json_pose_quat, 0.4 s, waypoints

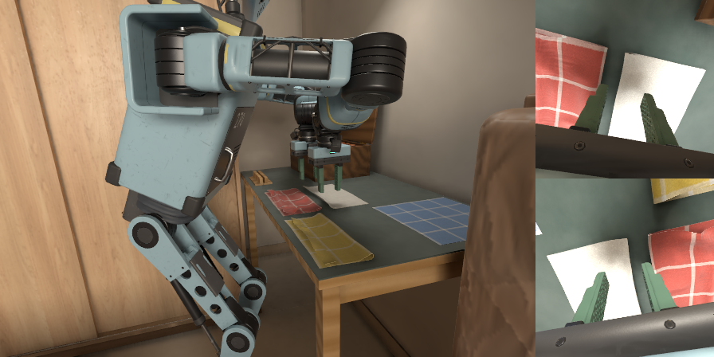R 346 22 837, 0 0 -100, -94 -34 0, 41. L 291 175 838, 0 0 -100, 94 35 0, 41. Base. Camera 270 -787 1073, -12 96 -24, 99 11 -6
{"right": {"position": [0.346, 0.022, 0.837], "rotation": [0.000, -0.820, 0.572, -0.002], "gripper": 0.041}, "left": {"position": [0.291, 0.175, 0.838], "rotation": [0.000, 0.572, 0.821, -0.001], "gripper": 0.041}, "base": [0.000, 0.000, 0.000]}

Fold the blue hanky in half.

{"right": {"position": [0.473, -0.049, 0.850], "rotation": [-0.022, -0.819, 0.572, -0.035]}, "left": {"position": [0.418, 0.103, 0.847], "rotation": [0.033, 0.571, 0.820, -0.023]}}
